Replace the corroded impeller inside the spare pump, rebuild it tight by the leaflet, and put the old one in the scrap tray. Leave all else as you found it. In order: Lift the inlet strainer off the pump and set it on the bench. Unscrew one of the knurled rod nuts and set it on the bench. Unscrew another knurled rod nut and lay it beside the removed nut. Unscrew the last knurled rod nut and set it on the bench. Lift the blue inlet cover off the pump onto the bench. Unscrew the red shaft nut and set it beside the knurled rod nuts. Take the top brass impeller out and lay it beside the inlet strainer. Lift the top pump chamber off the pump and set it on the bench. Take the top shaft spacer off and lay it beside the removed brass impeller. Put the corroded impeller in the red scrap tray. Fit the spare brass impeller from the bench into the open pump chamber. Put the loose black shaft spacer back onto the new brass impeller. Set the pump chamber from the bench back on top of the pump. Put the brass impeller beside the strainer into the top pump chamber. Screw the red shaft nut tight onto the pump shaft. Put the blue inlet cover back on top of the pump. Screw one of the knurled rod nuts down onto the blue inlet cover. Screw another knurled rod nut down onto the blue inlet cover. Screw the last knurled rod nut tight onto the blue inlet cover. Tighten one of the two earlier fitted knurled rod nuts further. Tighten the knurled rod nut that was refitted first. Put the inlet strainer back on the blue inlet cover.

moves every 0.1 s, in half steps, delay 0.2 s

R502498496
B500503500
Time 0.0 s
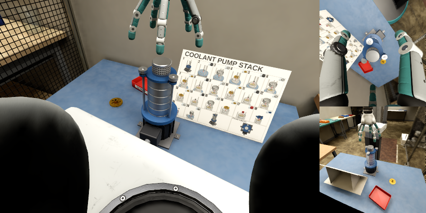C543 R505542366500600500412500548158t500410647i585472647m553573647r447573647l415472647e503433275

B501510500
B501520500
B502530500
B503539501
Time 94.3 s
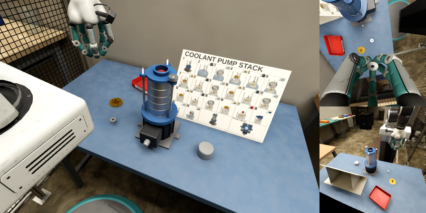C543 R449563381501600500400501508021t500481646i517494646m511515646r489515646l482494646e438431307

R451592514502566501500
R472602508500562503500
R486608504502558501500
R494608500502554501500
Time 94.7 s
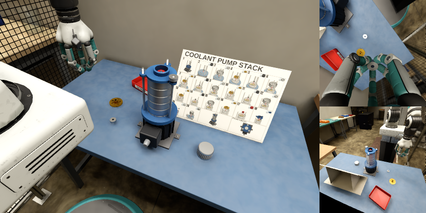C543 R435581386501600499416501555021t500481646i517494646m511515646r489515646l482494646e436435323

R500608497502552501500
R503610497502552501500
R503610497503552500500
R503608497503550500500
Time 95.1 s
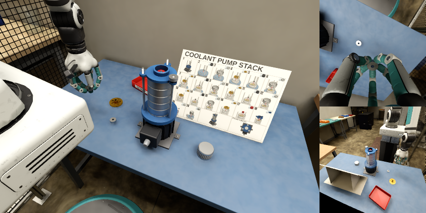C543 R434605386500600499445501583021t500481646i517494646m511515646r489515646l482494646e435446345

R501604498503550500500
R501594496502546501500
R501580496502538501500
R503558497500524500500
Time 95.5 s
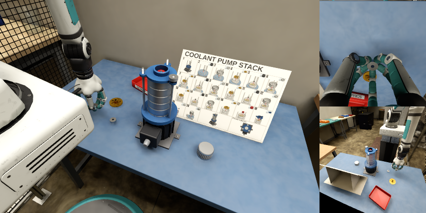C543 R434626386500600500476500597021t500481646i517494646m511515646r489515646l482494646e435464364

R501538498500512500500
R500524497
R500518497501502498500t500509496i488501494m495491495r505490495l513506492
hold
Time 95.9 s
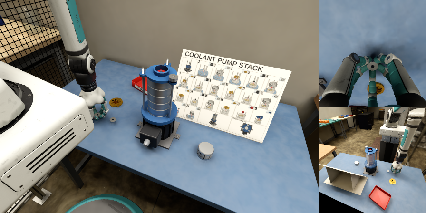C543 R434641386500600499496501600021t500481646i517494646m511515646r489515646l482494646e435477372

hold
R501498496
hold
R500498497500500500500
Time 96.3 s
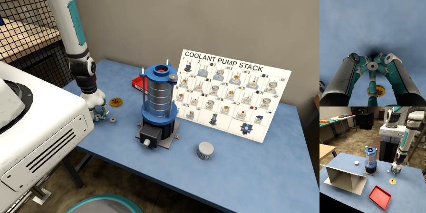C543 R434643386500600500496500600022t500481646i518494646m511515646r488515646l482494646e435479373

hold
R501498498t500507497i491501496m496493496r504492496l511504494
R501498498500504500500t500502499i497500499m498498499r501497499l504501498
R501498498500506500500t500499500i500500499m500501500r500501500l499500500
Ri500500499
